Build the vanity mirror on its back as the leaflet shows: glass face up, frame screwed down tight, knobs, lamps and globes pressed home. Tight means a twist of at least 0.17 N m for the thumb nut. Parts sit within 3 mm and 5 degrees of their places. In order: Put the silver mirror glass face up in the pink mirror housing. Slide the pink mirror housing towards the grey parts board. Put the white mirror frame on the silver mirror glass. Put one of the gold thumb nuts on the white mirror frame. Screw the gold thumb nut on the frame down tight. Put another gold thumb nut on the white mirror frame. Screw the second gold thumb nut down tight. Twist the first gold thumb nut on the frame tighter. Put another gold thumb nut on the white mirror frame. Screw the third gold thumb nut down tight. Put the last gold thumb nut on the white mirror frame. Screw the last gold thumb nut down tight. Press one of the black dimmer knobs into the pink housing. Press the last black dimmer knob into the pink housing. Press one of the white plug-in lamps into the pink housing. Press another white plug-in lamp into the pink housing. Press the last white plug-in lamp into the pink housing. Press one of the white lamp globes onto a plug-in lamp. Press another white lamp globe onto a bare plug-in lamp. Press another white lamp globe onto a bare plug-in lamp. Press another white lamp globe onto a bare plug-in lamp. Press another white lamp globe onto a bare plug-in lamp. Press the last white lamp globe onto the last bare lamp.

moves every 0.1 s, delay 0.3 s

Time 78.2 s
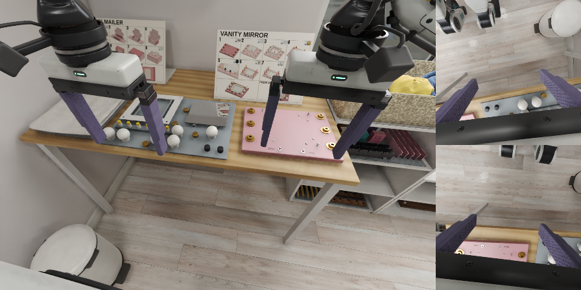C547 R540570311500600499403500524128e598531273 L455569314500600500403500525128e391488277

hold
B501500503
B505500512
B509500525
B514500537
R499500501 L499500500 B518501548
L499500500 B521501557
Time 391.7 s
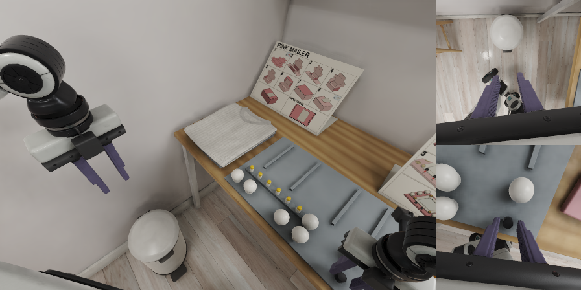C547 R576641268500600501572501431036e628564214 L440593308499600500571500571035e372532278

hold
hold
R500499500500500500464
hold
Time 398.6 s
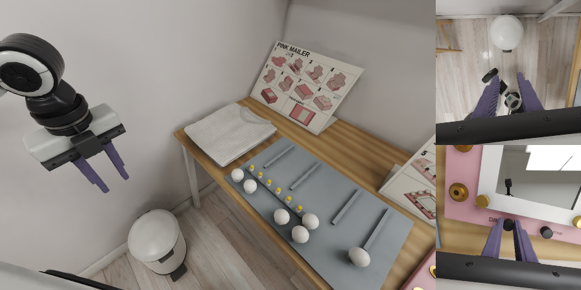C547 R622639230500600500556500417021e624515180 L440592308499600500571500571035e372532278

R500498499
R500492499
R499484500
R499477501
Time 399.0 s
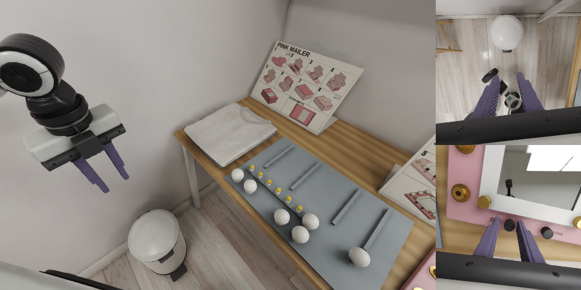C547 R623639230500600501556501417035e624514179 L440593308499600500571500571035e372532278

R496477506500497500500
R489483515500491500500
R483491523500486500503
R478497528500483500500
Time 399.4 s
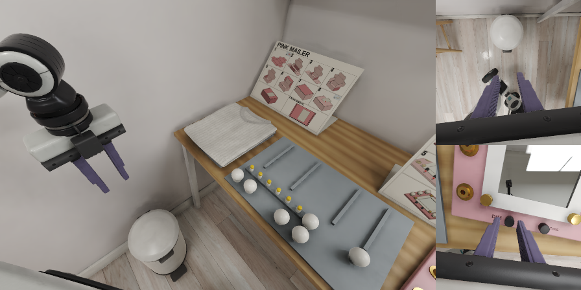C547 R622631231500600501557501418035e621509177 L440593308499600500571500571035e372532278

R477499530500482500500
R476500531500482500500
R476501532500482500495
R477501532500482500500
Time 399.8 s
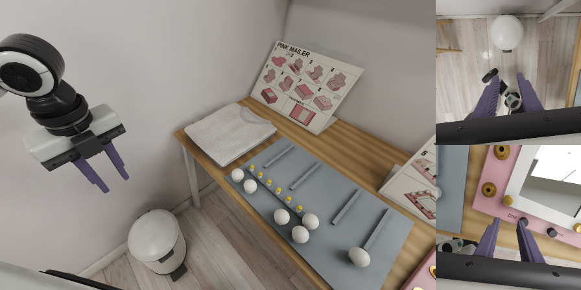C547 R614627241500600501574500432036e625517181 L440593308499600500571500571035e372532278

R477501531500482500500
R476500531500482500505
R476500532501482500500
R475500531501482500500e499537534
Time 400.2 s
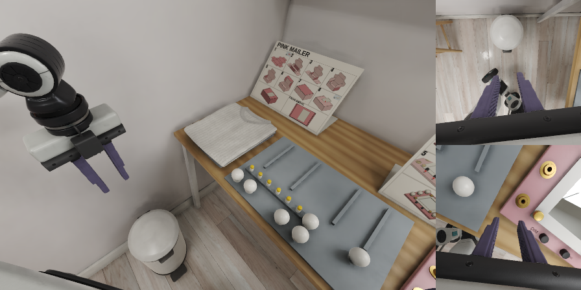C547 R604627255500600501590500455035e631534192 L440593308499600500571500571035e372532278

R476499531500482500500e496533537
R476499531500482500500
R475500530500482500503
R475500530500482500500
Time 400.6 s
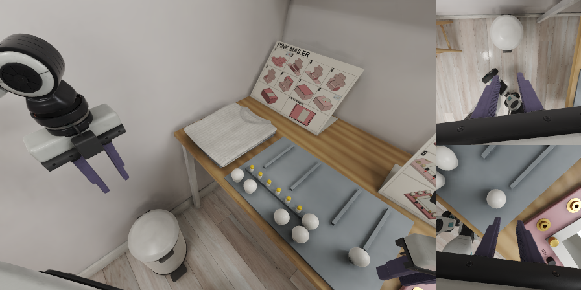C547 R593628269500600501598500482033e631552207 L440593308499600500571500571035e372532278

R476500531500482500500
R476500531501482500500
R476500531501482500495
R476500531501482500500
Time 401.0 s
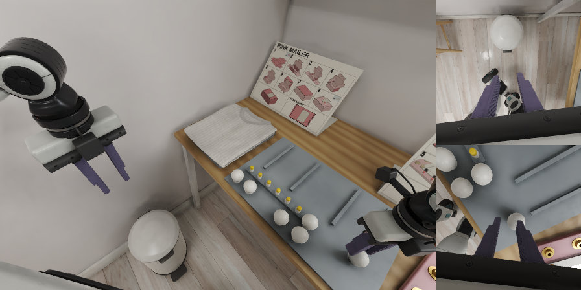C547 R583628281499600500600500507033e628562220 L440594308499600500571500571035e372532278

R477500531501482500500
R476500531500482500505
R477500529500482500500
R480502526501484500500
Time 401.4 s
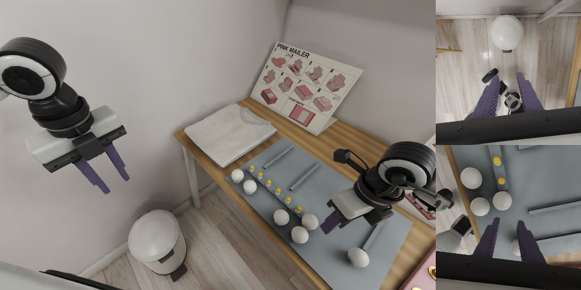C547 R573628295500600501594500534036e620569237 L440594308499600500571500571035e372532278

R486504519501489500500
R493507510501495500500
R498506504
R499503501
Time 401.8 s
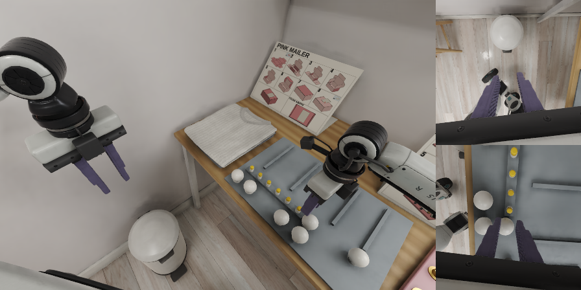C547 R563628308500600500581500558031e611570251 L440594308499600500571500571035e372532278

R500501500
hold
hold
R500504500
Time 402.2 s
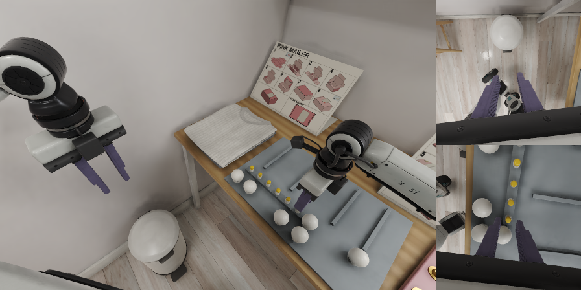C547 R561630311500600501579500562031e609571253 L440594308499600500571500571035e372532278

R500509500
R501513499
R501516499499500501500
R500516500
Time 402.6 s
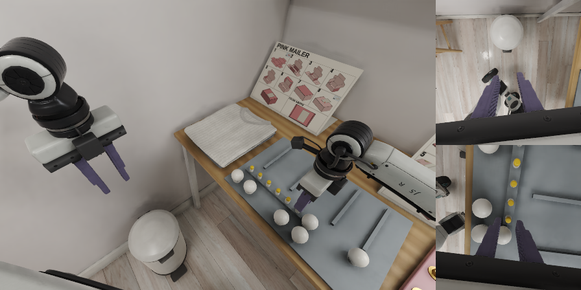C547 R561632311500600501579500562031e609571252 L440594308499600500571500571035e372532278

R500513500
R500510500
R500508500
hold
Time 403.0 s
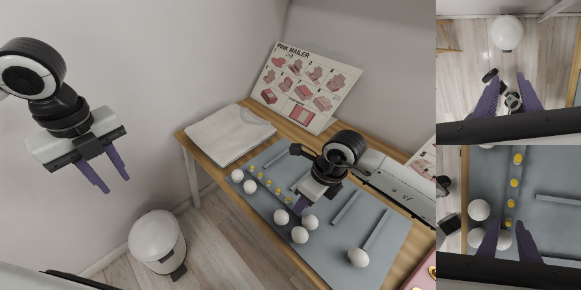C547 R562638311499600500579501562031e608573252 L440594308499600500571500571035e372532278

R500501500
hold
hold
R500500500500500500469
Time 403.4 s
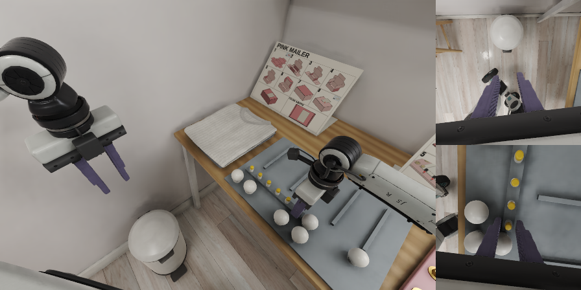C547 R562641311499600500579501562031e608574251 L440594308499600500571500571035e372532278

hold
hold
hold
hold
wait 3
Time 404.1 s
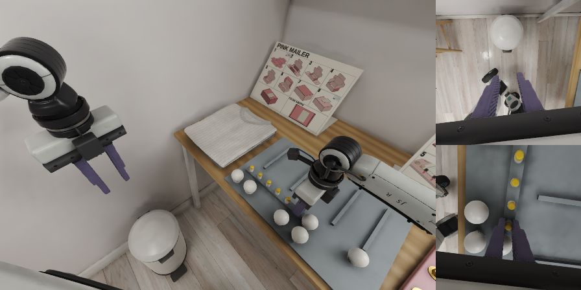C547 R562641311499600500579501562014e608574251 L440594308499600500571500571035e372532278

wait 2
R500494500
R500487500
R501480500
R501476499
R503474498
R508476495
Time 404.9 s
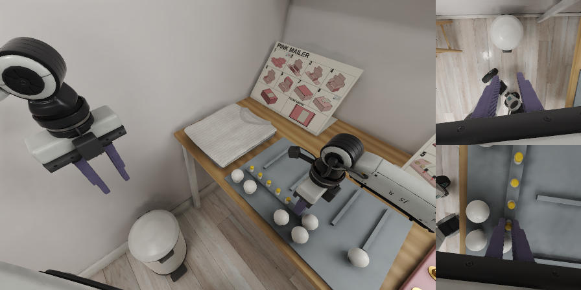C547 R562638311499600500579501562013e609573251 L440594308499600500571500571035e372532278

R521484485
R533492476
R538497472500500500500
R539499472
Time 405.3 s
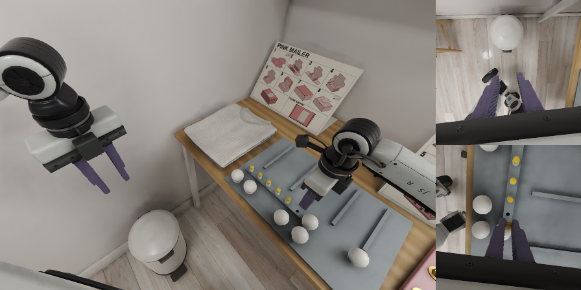C547 R565627309499600500579501562013e614568249 L440594308500600500571500571035e372532277

R539500472
R540501472
R540500473
R539500473
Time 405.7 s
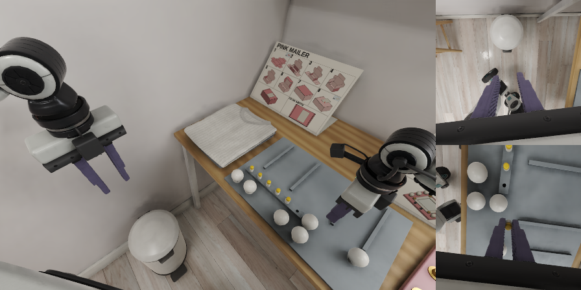C547 R579625298499600501579500562013e622564236 L440594308500600500571500571035e372532278

R539500472
R539500472
R540500472
R540500472
